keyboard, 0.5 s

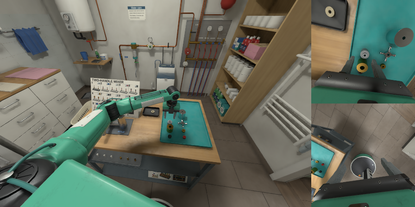R 521 336 112, 0 100 0, 57 0 -82, 110. L 101 564 512, -1 100 -1, 100 1 -8, 54. Base. Camera 1478, 0 65 76, 100 0 0

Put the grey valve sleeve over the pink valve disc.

L> d7 f27
